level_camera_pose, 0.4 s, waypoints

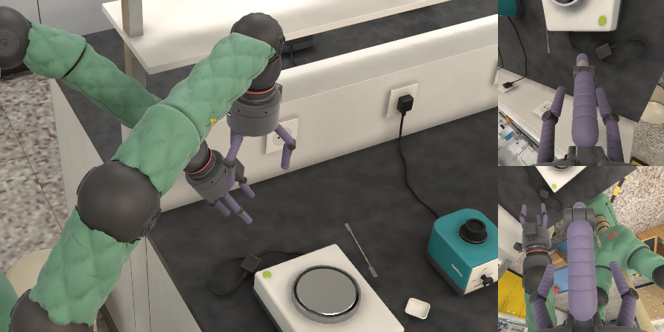R 41 894 1038, 0 100 0, 46 0 -89, 102. L 33 1147 1202, 51 85 14, -50 43 -75, 57. Camera 1351, 3 65 76, 100 -4 0
R510724510500600500546500411102 L508787550551585514450543425057

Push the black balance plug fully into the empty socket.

R510739510500600500546500411102 L508802550
